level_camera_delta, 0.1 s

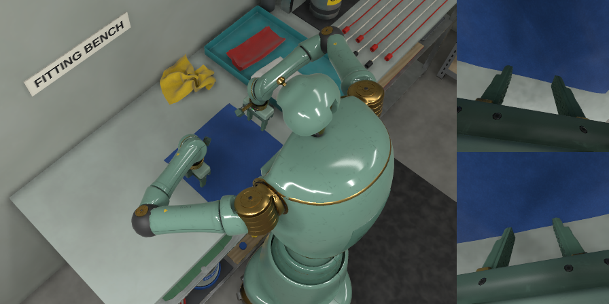R 117 1532 999, 0 100 0, -73 0 69, 57. L -106 1524 760, 0 100 0, 73 0 -69, 59. Base. Camera 2330, 1 87 49, 100 -1 0

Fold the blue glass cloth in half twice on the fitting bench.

R498511499500500500503 L500519502500500500500 B500500500
